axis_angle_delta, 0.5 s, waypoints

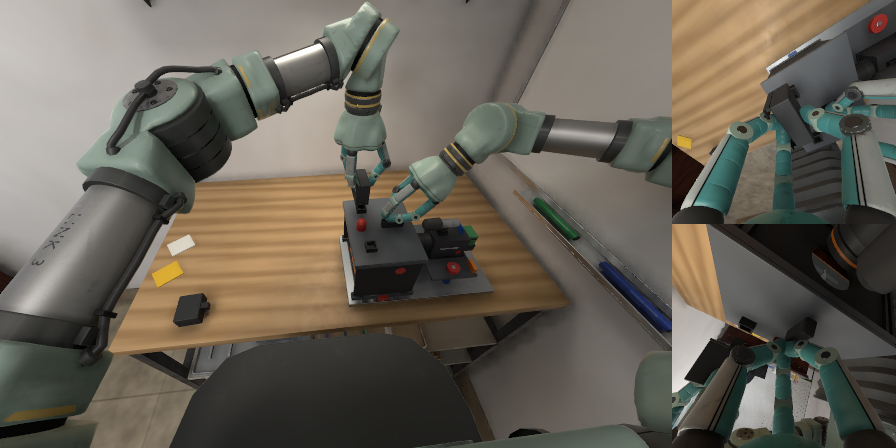R 477 -163 972, 0 64 -77, -100 0 0, 0, tips 0 -4 146, 2 5 145, -7 3 146. L 527 -97 1027, 0 0 -100, 1 -100 0, 12, tips 0 29 146, 5 -4 146, -6 -4 146. Base. Head -6 46. Camera 105 -10 1338, 69 -7 -72, -10 -100 0

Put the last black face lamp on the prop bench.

right position: 0.0 0.0 -0.7; rotation: 0.63 0.76 0.15 0.4; gripper: 5.6; thumb: 0.0 3.5 -3.0; index: -3.5 -2.4 -4.3; middle: 3.9 -2.2 -4.4
left position: -1.3 7.2 2.0; rotation: -0.95 -0.01 0.32 7.7; gripper: 0.9; thumb: 0.0 -1.8 -0.8; index: -1.7 1.1 -1.3; middle: 1.7 1.1 -1.3
base: 0.0 0.0 0.0
